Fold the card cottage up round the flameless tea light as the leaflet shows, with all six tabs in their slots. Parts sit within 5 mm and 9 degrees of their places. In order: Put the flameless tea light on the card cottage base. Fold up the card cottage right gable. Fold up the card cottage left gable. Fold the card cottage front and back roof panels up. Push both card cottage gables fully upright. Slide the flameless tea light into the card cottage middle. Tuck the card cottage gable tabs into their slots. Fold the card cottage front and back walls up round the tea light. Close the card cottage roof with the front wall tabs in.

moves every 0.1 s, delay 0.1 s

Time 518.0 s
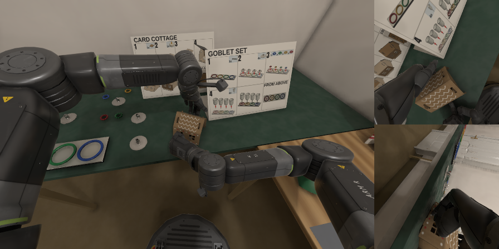C550 R493612320512551585401504511000t521544580i518546624m506543574r490540566l478539559e587583284 L501597334484591463467459415000t553399582i521395624m505395624r487397621l460377585e427533302 E503540

hold
hold
hold
R503499504 L499502495i500506502
R502500503
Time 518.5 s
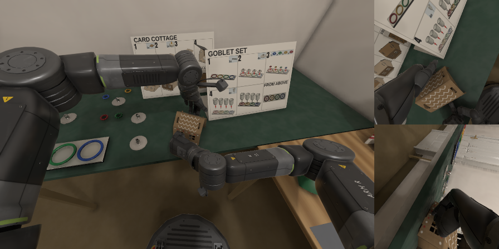C550 R493611320512551585401504512000t521544580i518546624m506543574r490540566l478539559e588583284 L501597334484591463467459415000t553399582i521394624m505395624r487397621l460377585e427533302 E503540

R501500502i499503500 L499502496
R500501500 L499502498
R500501499 L500501499i500506502
R500500499i499504501 L501501500i499506502m499506501
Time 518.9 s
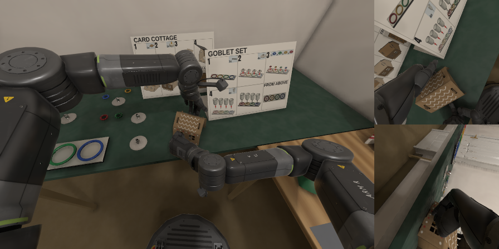C550 R493611320512550586401504512000t521544580i518546624m506543574r490540566l478539559e587583284 L501597335484591462467459415000t553400582i521396625m505397625r487399622l460377585e427533302 E503540

R500500498 L502500500i499504501
R500499497i499505501 L502500501i499499500m500504501
R499499497i499506501 L501499501i500492497
R498498496i499506501 L501499500i501490497m500501500r500502500
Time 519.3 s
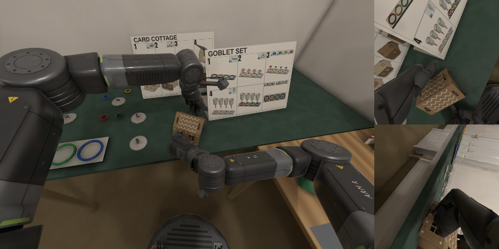C550 R493611319513550586401504513000t521544580i517547624m506543574r490540566l478539559e587584284 L502598336483590461467457416000t553400582i520401626m504402626r487403623l460377585e429534302 E503540

R497497496i499507501 L501498500i501491497
R497497496i498507501 L501498501i501496499
R498496497i498507501 Li501500500
R499496496i499507501 L501499502i500502501
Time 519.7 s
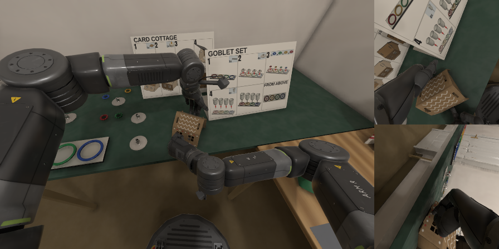C550 R492611318513550586401504513000t521544580i517549625m506543574r490540566l478539559e586584284 L502597336483590460467457416000t553400582i521392623m504402625r487404622l460377586e430534303 E503540

R499497495 L501500503
R497498493i499502500 L501500504500501500500
R496499490500501500500i500498500 L502500504499501500500
R495498488500502500500i500498499 L502501503498501501500
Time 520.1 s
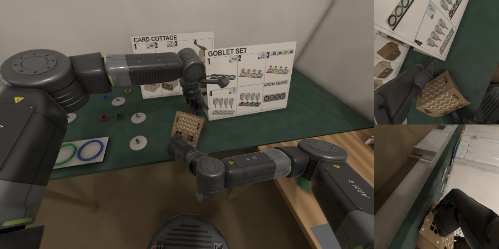C550 R491610316513550586401504513000t521544580i517550625m506543574r490540566l478539559e584585284 L503598338483590460467457416000t553400582i521394624m504402625r487405622l460377586e431535303 E503540

R494499487i500499500e488503504 L502503501498501501500
R494499487500502500500 L501504500498501501500
R495499487500502500500i500498500 L500505500498501501500
R496498486500502500500i500499500 L499505500498501501500
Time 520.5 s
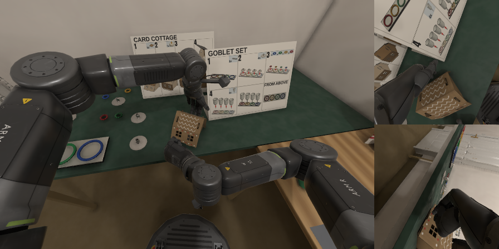C551 R489610311515550585401504515000t521544580i517549625m506543574r490540566l478539559e580587285 L503599338481589458466454418000t553400582i521394624m504402625r487405622l461377586e433536303 E503540

R496499486500502500500 L500506500498501501500
R495500486500502500500 L501507499498501501500
R495501488 L500506498
R496500489500501500500 L499504496499500501500
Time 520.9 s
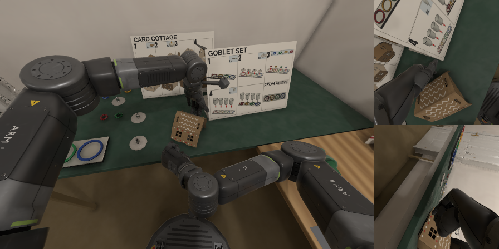C551 R488610307517550585402504517000t521544580i517548624m506543574r490540566l478539559e576589285 L503601339480587456466451420000t553400582i521394624m504402625r487405622l461377586e435538304 E503540

R497499492500501500500 L499502496499500500500
R498499494 L500501496499500500500
hold
hold
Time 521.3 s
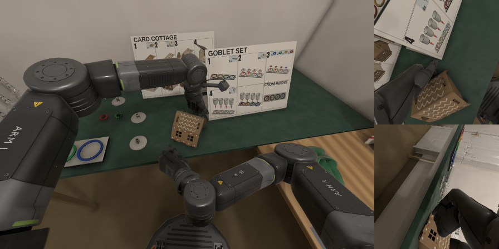C551 R487610303518550584402504519000t521544580i517548624m506543574r490540566l478539559e573591285 L503603337479586454466450421000t553400582i521394624m504402625r487405622l461377586e435539304 E503540

hold
hold
R517499557e533475501
R532498608e553458500
R532495593
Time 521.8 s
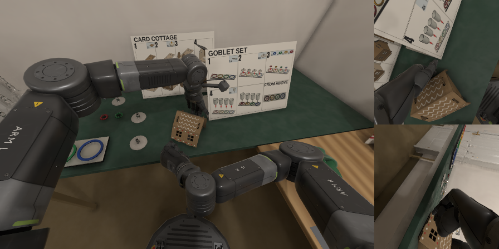C551 R492610322519550584402505519000t521544580i517547624m506543574r490540566l478539559e583583286 L503603337479587455466450420000t553400582i521395624m504401625r487403622l461377586e435539304 E503540

R512496526500500501500
R506497498 Li500504501
Ri500495499 Li499506502
Ri500495498 Li499506502
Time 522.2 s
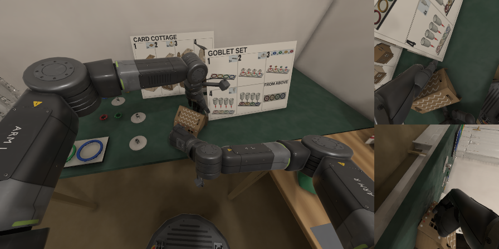C551 R493609326517551584402504517000t521544580i517553626m506543574r490540566l478539559e586581285 L504602338480588456464452420000t553400582i521394624m505392624r488393620l460377586e434538304 E503540

Ri501493498 Li499504501
Ri501492498 Li499501500
Li499500500
Ri501493498 Li499497499
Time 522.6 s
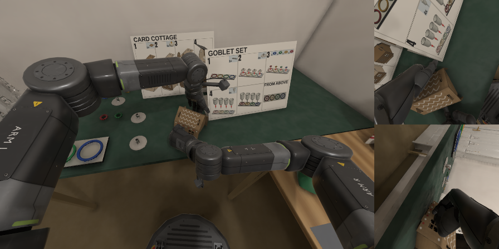C551 R493609326516551584402504517000t521544580i517550625m506543574r490540566l478539559e586581285 L504602339480588456465452420000t553399582i521395624m505394624r488394620l460377585e435539304 E503540

R505499506 Li499495498
R504500503 Li500497499
R502500500i500497499 Li500501500r500510502
R501500499i500497499 Li501503501
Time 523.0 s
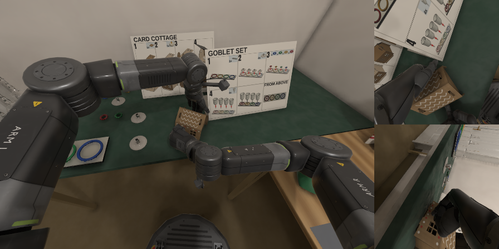C551 R493609325517551584402504518000t521544580i518544623m506543574r490540566l478539559e585582285 L504602338480588456465452420000t553399582i520391623m504393624r487395620l460377585e434539304 E503540

R499500498 Lm500510502
R499499497i500499499 Li500503501r500507502
R499499495 Li500503501
R499499494 Lm500506501
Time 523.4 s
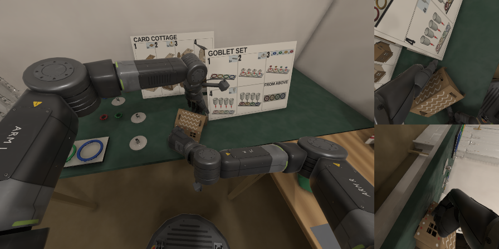C551 R493610324518551584402504519000t521544580i518543623m506543574r490540566l478539559e584583285 L503603338479587455465451420000t553399582i521394624m504397625r487399622l460377585e434539304 E503540

R498500494i499500500 Li500502501
R497499494i499501500 Lr500502500
R497499493 Li500499500
R497499492i499502500 Li500498499
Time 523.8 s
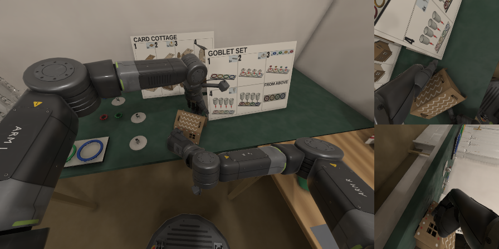C551 R492609321518550584402504519000t521543580i518544623m506543574r490540566l478539559e583584285 L503603337479587455466450420000t553400582i521396625m504400626r487402622l460377585e434539304 E503540

R496499492i499502501 Lr500502500
R495499492i499503501
R496498492
R497497492
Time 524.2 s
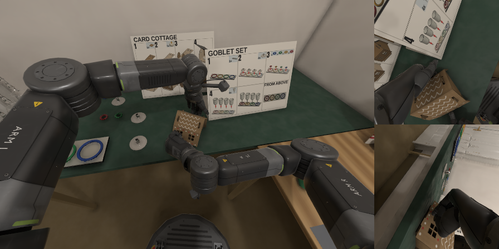C551 R490609318518550584402504519000t521544580i518545624m506543574r490540566l478539559e581585285 L503603337479586454466450421000t553400582i521398625m504402626r487404622l460377586e434539304 E503540

R497495493500501500500
R496494493500502500500e491498504
R495494493500502500500
R495493493500502500500
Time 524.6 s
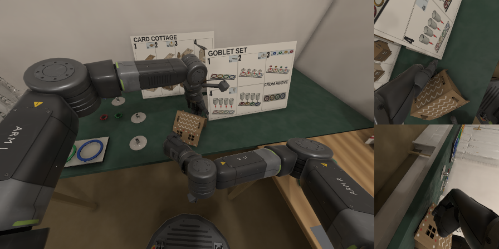C551 R489608316520551584402504521000t521544580i518546624m506543574r490540566l478539559e579586286 L503603337479586454466450421000t553400582i521398625m504402626r487404622l460377585e434539304 E503540

R496494494500503499500
R496494494500503500500
R496495495
R498497497500501500500
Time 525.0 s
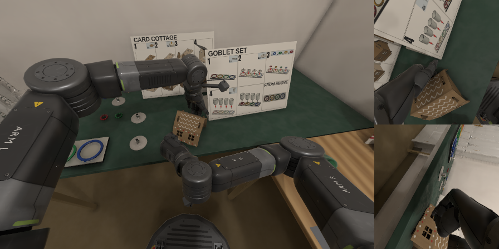C551 R488606314523551583403504524000t521544580i518546624m506543574r490540566l478539559e575586287 L503603337479586454466450421000t553400582i521398625m504402626r487404622l460377585e435539304 E503540

hold
R500499499
hold
L500498500
L501495505
L503488510499499499500
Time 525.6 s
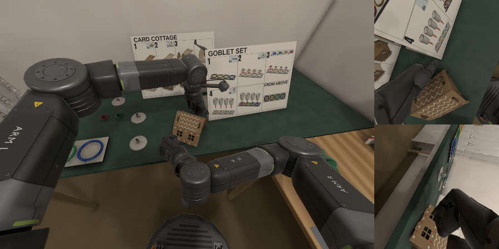C551 R487606314523551583403504524000t521544580i518546624m506543574r490540566l478539559e573586288 L503603337479586454466450421000t553400582i521398625m504402626r487404622l460377585e435539304 E503540

L501471511499498498500
L496457509498497497500e500482497
L492451506498497496500e495480496
L489457505497496495500e492484496
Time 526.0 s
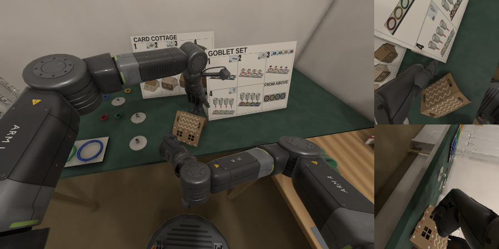C551 R487606313523551583403504524000t521544580i518546624m506543574r490540566l478539559e573586288 L504594341482586452467449421000t553400582i521398625m504402626r487404622l460377585e436536303 E503540

L488470505496494493500
L487482505494491491500
L486490505493490489500
L485491505493490489500
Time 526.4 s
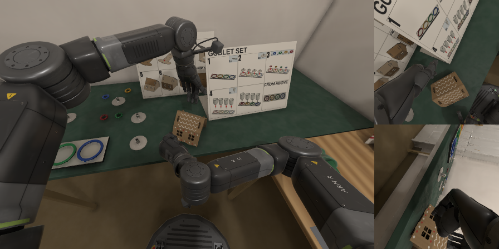C551 R487606314523551583403504524000t521544580i518546624m506543574r490540566l478539559e573586288 L500581343494585447468448421000t553400582i521398625m504402626r487404622l460377585e431532302 E503540

L484492505493490489500
L483493504493490489500
L482495503493490488500
L481495503494490488500
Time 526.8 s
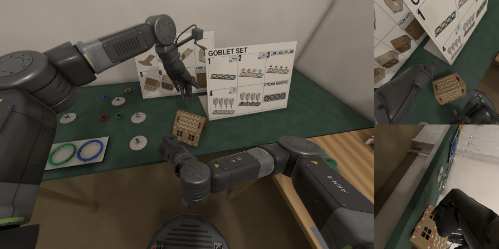C551 R487606313523551583403504524000t521544580i518546624m506543574r490540566l478539559e573586288 L494578345514578440471445422000t553400582i521398625m504402626r487404622l460377585e423535301 E503540

L479496503494490489500
L479497502493491489500
L479497501493491490500e477509492
L480498501494492491500e479508492
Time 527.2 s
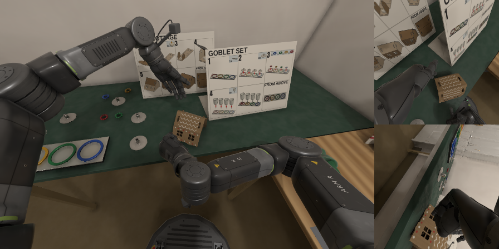C551 R487606313523551583403504524000t521544580i518546624m506543574r490540566l478539559e574586288 L486576347536568436472442423000t553400582i521398625m504402626r487404622l460377585e410541298 E503540

L484498500496494493500
L490500499497496495500
L496499499
hold
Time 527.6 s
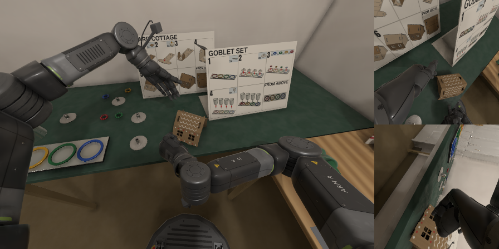C551 R488606313523551583403505524000t521544580i518546624m506543574r490540566l478539559e574586288 L481576347547560436473440424000t553400582i521398625m504402626r487404622l460377585e405543296 E503540

hold
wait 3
L502499499
hold
hold
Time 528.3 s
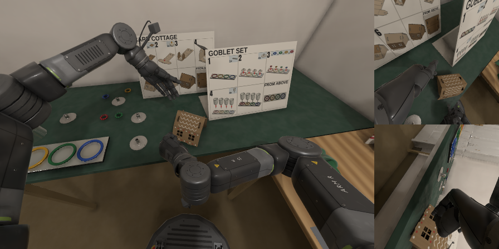C551 R487606313523551583403505524000t521544580i518546624m506543574r490540566l478539559e574586288 L481576347547560436473440424000t553400582i521398625m504402626r487404622l460377585e405543296 E503540

hold
Lt500500501
Lt509511508
Lt514541528m500497500r500498500l501502502
Lt494578542m500494500r500494500l504506507
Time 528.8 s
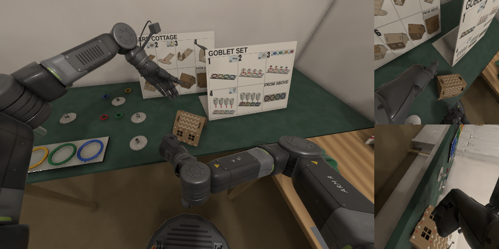C551 R487606313523551583403505524000t521544580i518546624m506543574r490540566l478539559e574586288 L481576347547560436473440424000t557405586i521398625m504402626r487404622l460377586e405543296 E503540

Lt459596534m500492500r500492500l507510511
Lt455572516r500492499l509512511
Lt469540500m500497499r500495499l507513510
Lt488517496l504508506
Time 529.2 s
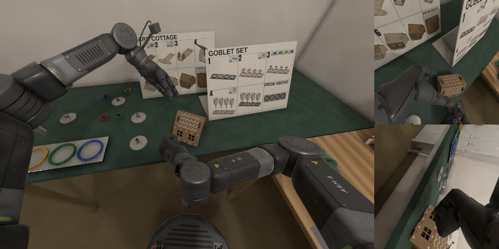C551 R487606313523551583403505524000t521544580i518546624m506543574r490540566l478539559e574586288 L481576347547560436473440424094t523505625i521398625m504394626r487394622l470391599e405543296 E503540

Lt492507498
R501497499 L500499499500499500500t494495500i500501500m500503500r500504500l501504502
R501491500498500501500 L496500498499498498500t497488501i500507500m500509500r500510500l501507504
R500483501496501501500 L491501498498496495500t499485501i500509500m500513500r500512500l501509505
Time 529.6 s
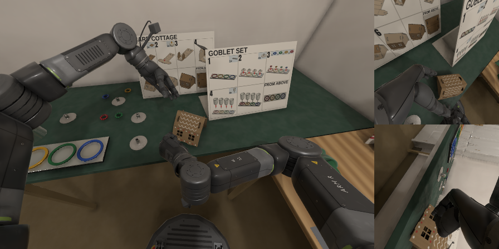C551 R488605313523551583403505524000t521544580i518546624m506543574r490540566l478539559e574586288 L481576347547560436473440424095t515508624i521400626m504395625r487396621l472397603e405543296 E503540

R501475503494501502500 L486503497496494493500t500488500i500507499m500512500r500512500
R501471503492501502500 L484505497494492491500t500489500i500508499m500512500r500512500l500507503
R503470505491502503500 L484506496494491490500t500494500i500511500m500512501r500512500l500509503
R502472506491502502500e499481507 L486507495494491490500t500493500i500511500m500511500r500505500l500509502
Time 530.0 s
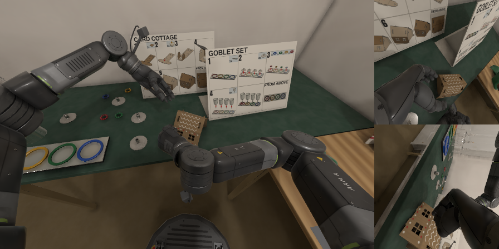C551 R488595315523560577403504526000t521544580i518546624m506543574r490540566l478539559e573580290 L476578346560549438474438426062t515491625i521413625m504413625r487414621l472408608e397548292 E503540

R502476508491501502500e500483506 L488507495494491490500t500492500i500501500m500499500r500502500l500507501
R502479509491501503500e501485505 L489507495494492490500t501481498i500504500m500500499r500502500l500505500
R502483511490501503500e502490503 L490508496494492490500t500499500m500503500r500504500l500504500
R503483513491501503500 L492507496494492491500t500495499i500508499m500507499
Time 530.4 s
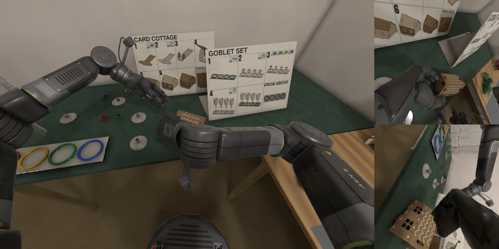C551 R488588318522569569404504526000t521544580i518546624m506543574r490540566l478539559e573576292 L472580345572537441474436428046t516478624i521418626m504416625r487417621l472416609e391553288 E503540

R504484514491501503500 L494508495494491490500t499508501i500501500m500504501
R504486515491501503500 L495510494494491490500m500501500
R503488517491501503500 L496511495494491490500
R503490518491501503500 L497510495494491491500
